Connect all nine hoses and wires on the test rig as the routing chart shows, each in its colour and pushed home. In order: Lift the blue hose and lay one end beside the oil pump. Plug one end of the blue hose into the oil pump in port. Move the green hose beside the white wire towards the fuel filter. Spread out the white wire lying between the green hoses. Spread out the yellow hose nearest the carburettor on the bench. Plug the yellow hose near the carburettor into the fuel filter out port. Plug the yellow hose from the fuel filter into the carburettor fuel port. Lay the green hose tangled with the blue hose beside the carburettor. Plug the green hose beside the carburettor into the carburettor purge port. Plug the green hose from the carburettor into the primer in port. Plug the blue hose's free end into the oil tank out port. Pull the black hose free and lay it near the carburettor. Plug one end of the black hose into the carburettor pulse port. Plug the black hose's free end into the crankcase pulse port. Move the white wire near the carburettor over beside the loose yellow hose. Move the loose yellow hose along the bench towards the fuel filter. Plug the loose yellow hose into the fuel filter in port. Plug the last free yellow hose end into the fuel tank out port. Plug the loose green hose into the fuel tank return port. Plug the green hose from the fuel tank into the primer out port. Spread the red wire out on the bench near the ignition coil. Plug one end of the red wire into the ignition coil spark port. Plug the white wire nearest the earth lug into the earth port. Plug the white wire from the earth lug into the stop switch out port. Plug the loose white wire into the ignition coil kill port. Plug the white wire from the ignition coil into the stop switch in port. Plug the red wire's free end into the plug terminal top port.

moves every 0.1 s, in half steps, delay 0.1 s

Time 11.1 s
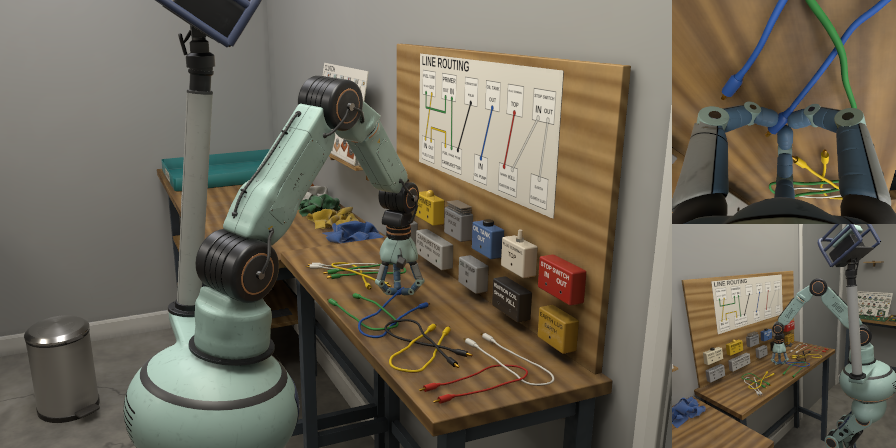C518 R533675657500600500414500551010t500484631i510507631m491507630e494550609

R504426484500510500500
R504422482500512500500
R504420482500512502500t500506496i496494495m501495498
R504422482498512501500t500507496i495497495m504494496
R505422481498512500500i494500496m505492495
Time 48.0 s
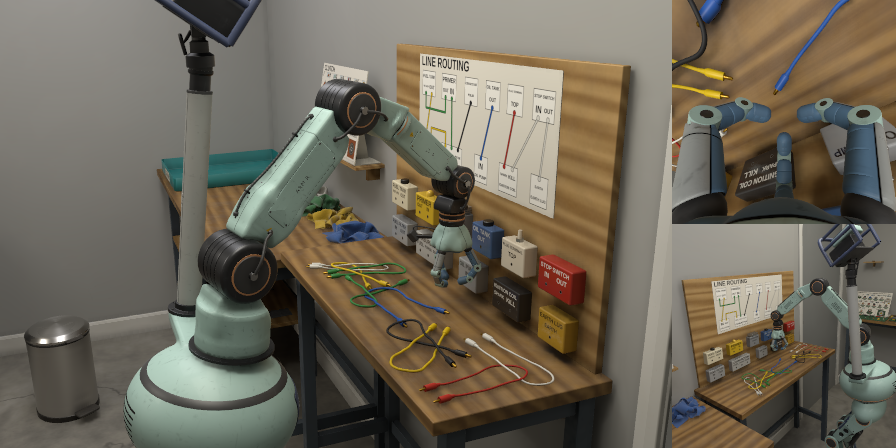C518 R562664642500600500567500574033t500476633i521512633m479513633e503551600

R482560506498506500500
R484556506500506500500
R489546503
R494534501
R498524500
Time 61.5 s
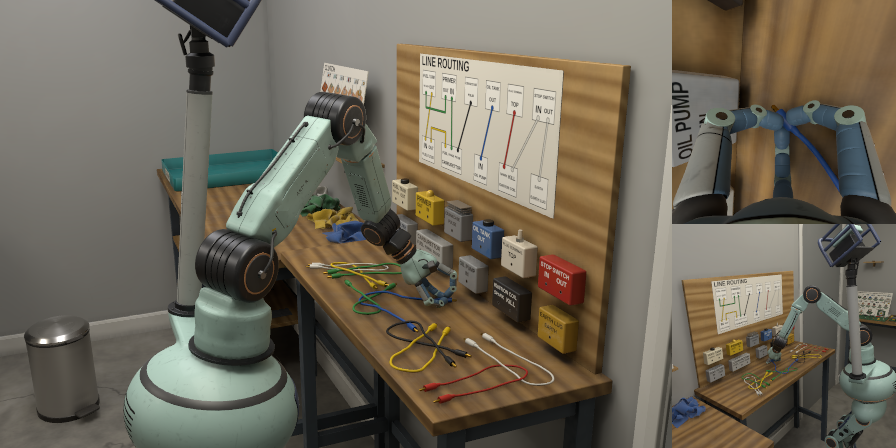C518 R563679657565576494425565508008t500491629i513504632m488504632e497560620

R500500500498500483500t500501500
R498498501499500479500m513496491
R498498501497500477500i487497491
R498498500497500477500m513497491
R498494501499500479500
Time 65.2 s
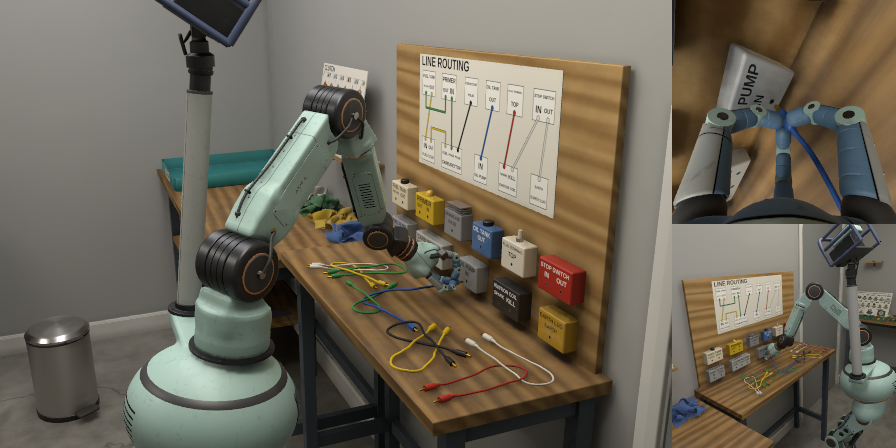C518 R569670663577562518440579486008t500490631i512505631m489506632e496556616

R505500503
R503504505
R503504505
R503504503
R503504503500498500500
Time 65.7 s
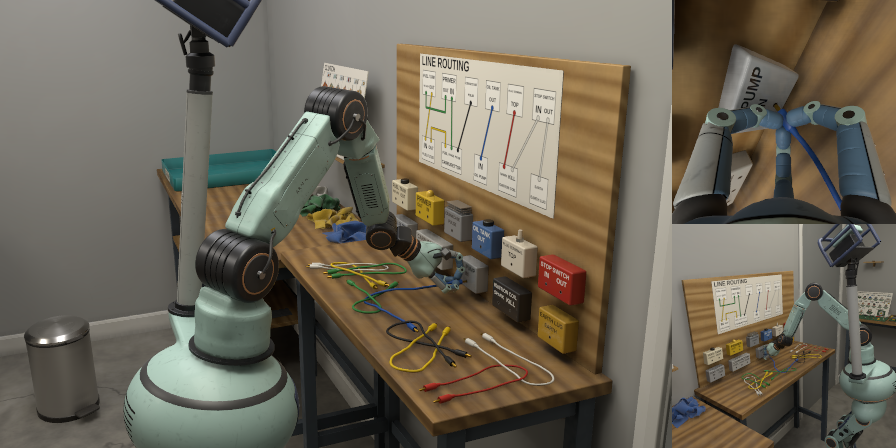C518 R570670664577562518440579486008t500490631i512505631m489506632e497556616

R504500499500498498500
R505498495501498496500i486497491
R506496493501498494500
R503496495502498492500
R503496497i486498491m513495490
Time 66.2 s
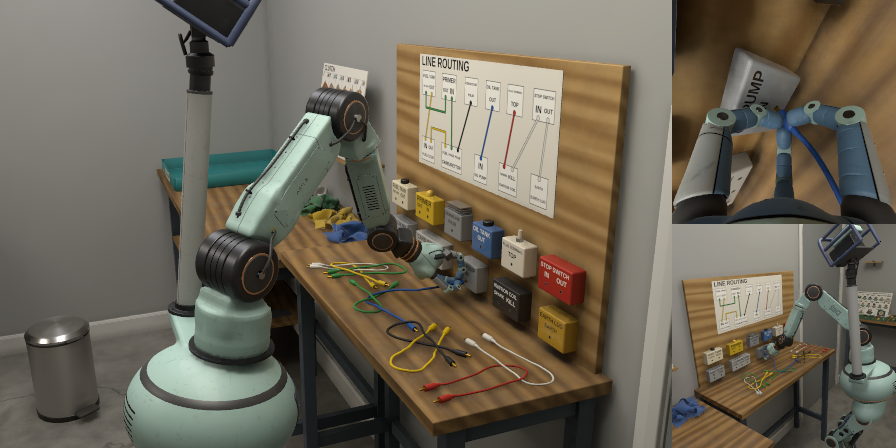C518 R571670663578560519442580485008t500490631i513505632m489506632e498557616

Rt500503496i488496493m510493492
hold
hold
Rt500501499
R504500501t500501500i488498492m511494491
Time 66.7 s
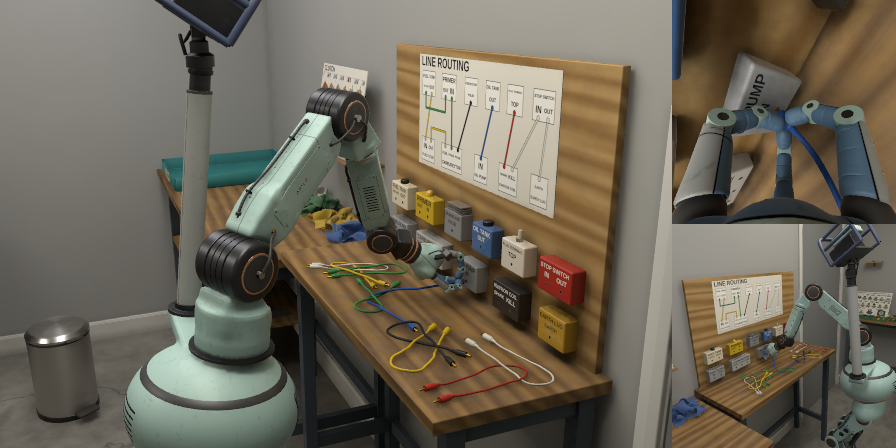C518 R571669663579558520444582485006t500492629i513503632m489506632e498557616

hold
Rm512494491
Rt500502499i486497489m514493488
R502500500501498494500t500508495i479493481m521489480
R502500500503498488500t500510494i476491478m524487477
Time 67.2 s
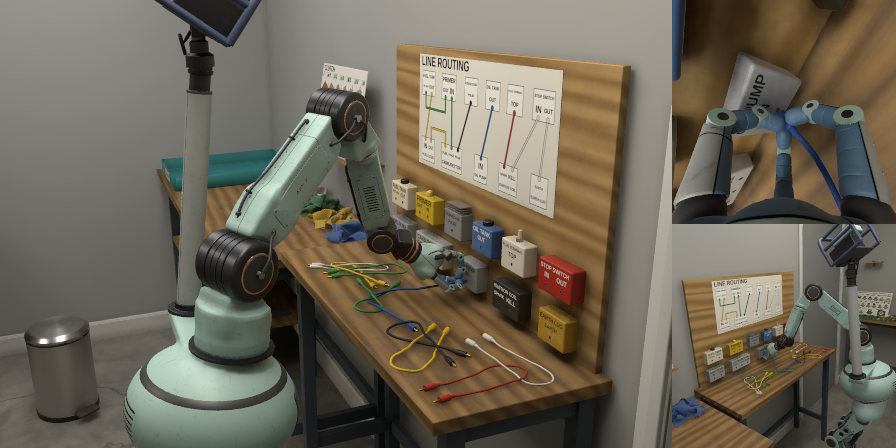C518 R572670663579558520444582485006t500492628i513503632m489506632e498557616

R504500501506498485500m524487476
R504498501506496485500i476491477
R502498500504496484500i475491477m524486475
R502498500504496482500
R503498503505498487500i475492477
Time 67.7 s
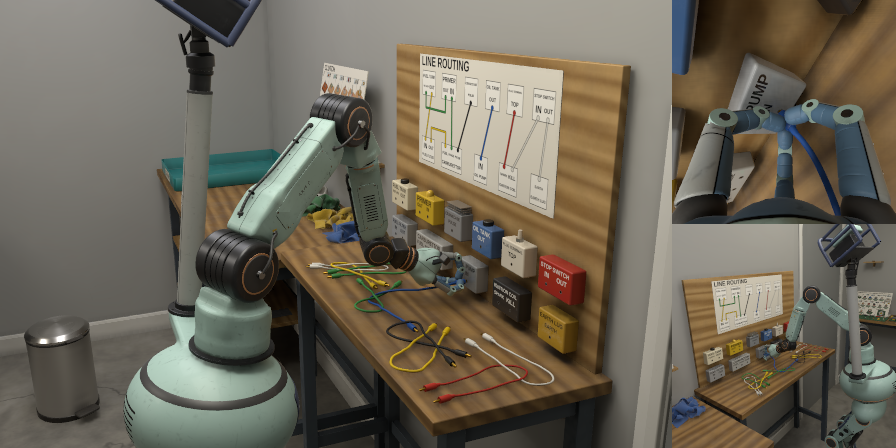C518 R572669663585546525456589487006t500494628i513502631m489508632e500560618

R505500503504498491500
R506502501t500511492i478494483m519486482
R504504501500500498500t500511494m516487485
R500500500500500500500t500511493m516487484
R499502498t500512492i477494482m516487483
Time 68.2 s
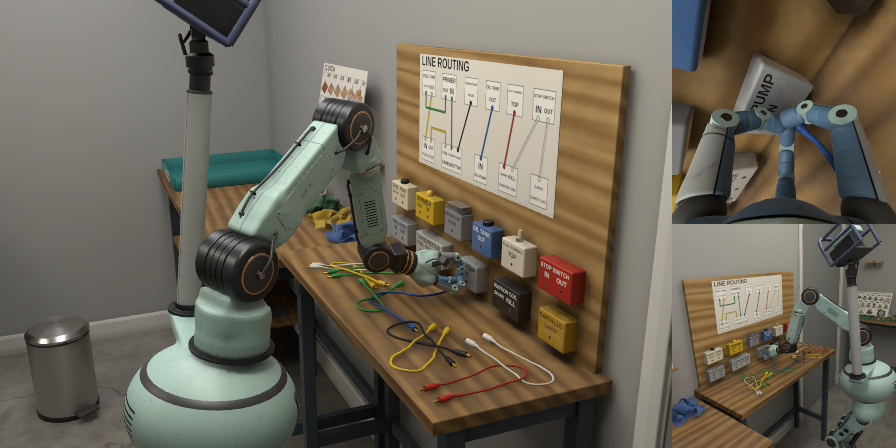C518 R573669664588540527462592489000t500495628i509498629m498505628e501563620

Rt500513491m517486482
R500502498i476494481
hold
Rt500487504i506509503m487505503
Rt500485504i508510503m485505503
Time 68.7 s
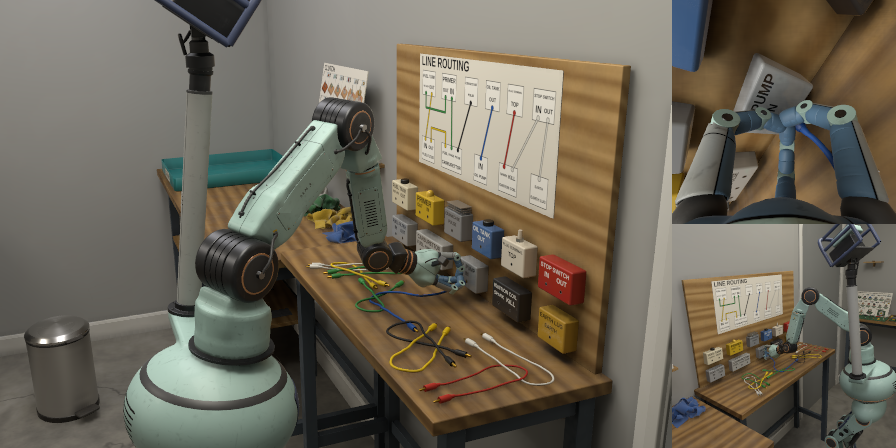C518 R573668664588540527462592489000t500495628i509498630m499505629e501563620

R499504498500500498500m486505503
R491506496502496490500i505506502m490504503
R485506494504492482500
R485508492507492479500i500502500m499500500
R489506493507494481500
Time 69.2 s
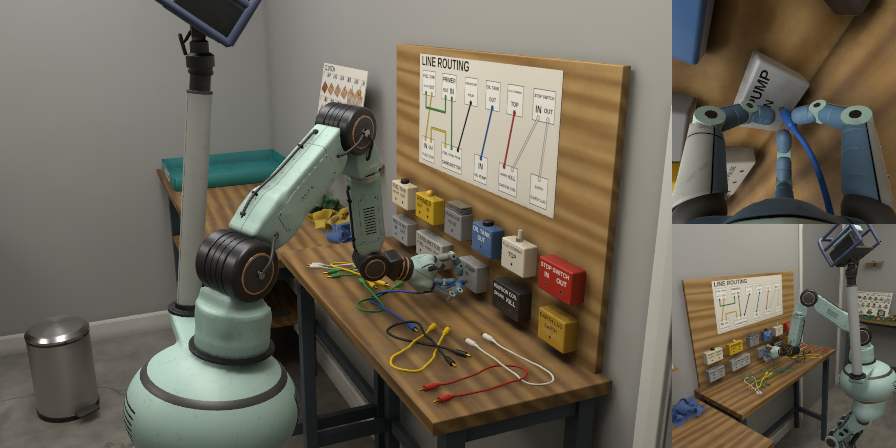C518 R571669663590531531470595490023t500481632i516509633m483510633e502565621

Rm501500500
R499500498501498496500
hold
hold
hold
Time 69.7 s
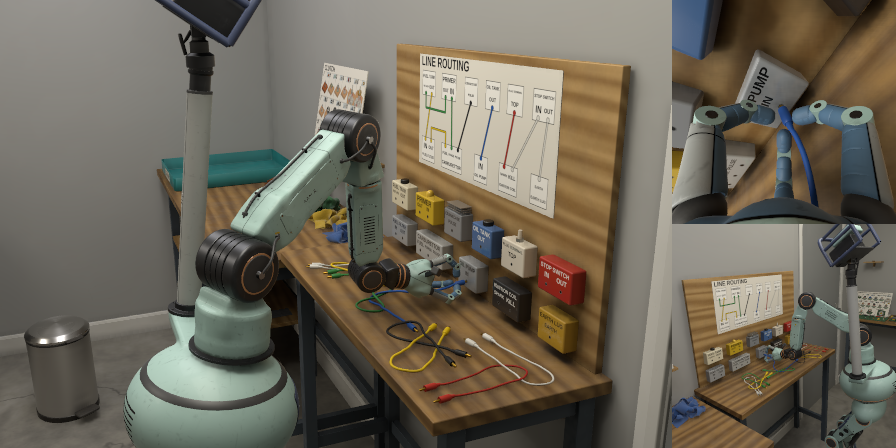C518 R570670662591525534477597491022t500480632i516509632m483510633e504569623

Rt500505500i496498500m504497500
hold
Rt500505500i496498500m504497500
Rt500504500i496497500m505498500
Rt500504500i496497500m505498500
Rt500504500i496497500m500500499
